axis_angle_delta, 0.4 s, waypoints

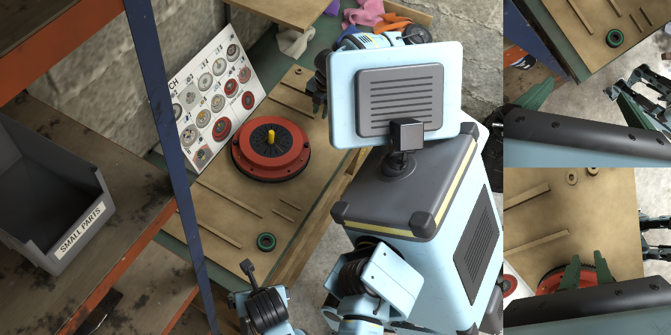R 451 -246 105, 0 0 -100, -100 9 0, 24. L 289 398 154, 33 -35 -88, -72 -70 0, 110. Base. Camera 89 724 1237, 31 -48 -82, -84 -55 0

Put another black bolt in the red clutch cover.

right position: -4.2 -14.3 -0.8; rotation: -0.01 0.00 1.00 24.7
left position: 0.0 0.0 0.0; rotation: 0.91 0.39 0.15 0.1
base: 0.0 0.0 0.0
